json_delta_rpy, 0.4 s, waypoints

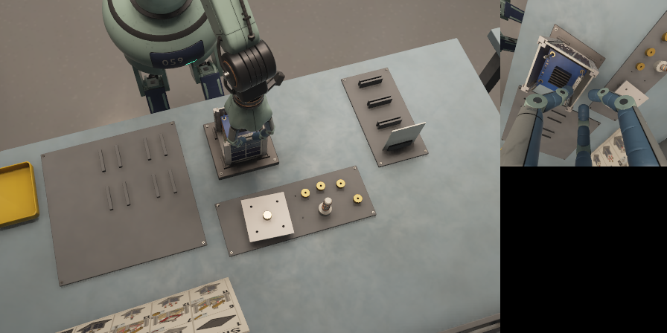R 429 86 139, 0 -1 -100, 100 2 0, 24, tips 0 -27 150, 15 8 147, -15 8 146. Base. Camera 934 -64 1136, -39 12 -91, 29 96 0

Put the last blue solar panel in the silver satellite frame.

{"arm": {"position": {"x": 13.3, "y": 67.2, "z": 17.5}, "rotation": {"roll": 0.5, "pitch": 0.0, "yaw": 33.3}, "grip": 0.13, "thumb": {"thumb_x": 0.0, "thumb_y": 9.5, "thumb_z": -2.3}, "index": {"index_x": -0.1, "index_y": -0.1, "index_z": 0.0}, "middle": {"middle_x": 0.3, "middle_y": 0.4, "middle_z": 0.1}}, "base": {"forward": 0.1, "left": 0.1, "turn_left": 0.0}}
